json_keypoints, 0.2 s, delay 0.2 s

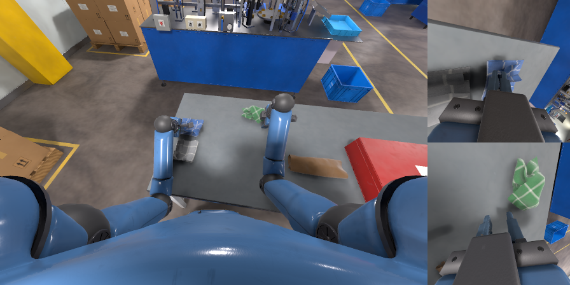R 590 -272 893, 36 -4 -93, 92 -12 36, 35. L 589 185 840, 54 -7 -84, 83 -11 54, 7. Base. Head 0 58. Camera 99 0 1482, 53 0 -85, 0 -100 0
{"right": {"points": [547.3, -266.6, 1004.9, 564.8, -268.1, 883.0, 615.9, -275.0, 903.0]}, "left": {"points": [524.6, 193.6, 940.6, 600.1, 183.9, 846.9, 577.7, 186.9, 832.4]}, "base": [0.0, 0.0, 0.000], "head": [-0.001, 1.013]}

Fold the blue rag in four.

{"right": {"points": [547.3, -266.6, 1005.0, 564.7, -268.1, 883.1, 615.8, -275.0, 903.1]}, "left": {"points": [510.6, 199.6, 932.2, 591.2, 189.2, 843.1, 571.4, 191.9, 828.4]}, "base": [-0.1, -0.1, 0.000]}
